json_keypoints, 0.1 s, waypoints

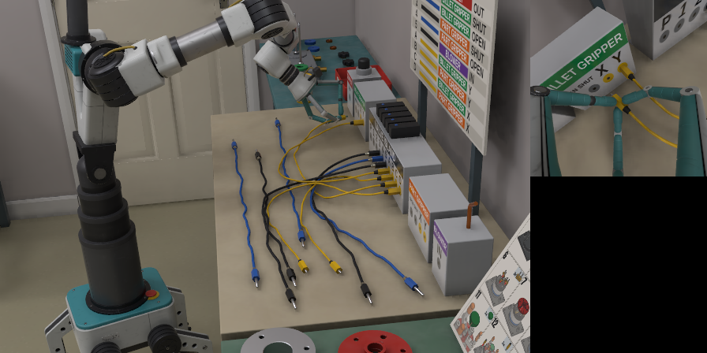R 719 -143 37, 62 -39 -68, -77 -17 -61, 12, tips 0 -10 165, 13 6 166, -11 5 166. Base. Camera -250 -1906 877, 33 83 -45, 91 -40 -6
{"arm": {"points": [644.3, -96.1, 118.2, 731.3, -140.0, 46.4, 706.7, -145.5, 27.0], "thumb": [0.0, -10.4, 165.0], "index": [12.7, 5.7, 166.0], "middle": [-11.4, 5.0, 166.2]}, "base": [0.0, 0.0, 0.000]}

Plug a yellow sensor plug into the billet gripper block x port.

{"arm": {"points": [656.7, -96.7, 109.4, 735.0, -157.4, 40.9, 719.4, -160.3, 28.6], "thumb": [0.0, -9.7, 164.4], "index": [2.2, 4.0, 161.0], "middle": [-1.4, 4.0, 160.7]}, "base": [0.0, 0.1, 0.000]}
